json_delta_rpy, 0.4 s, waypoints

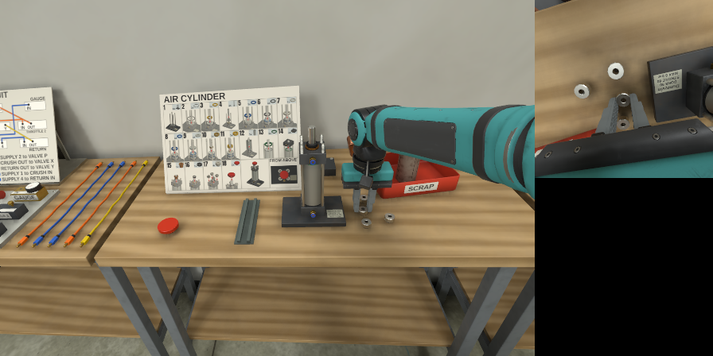R 547 14 22, 0 0 -100, 25 97 0, 22. Base. Camera -18 317 539, 83 -10 -56, -17 -98 -9

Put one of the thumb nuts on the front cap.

{"arm": {"position": {"x": 8.9, "y": 4.6, "z": 95.0}, "rotation": {"roll": -0.1, "pitch": 0.0, "yaw": 24.2}, "grip": 0.00}}
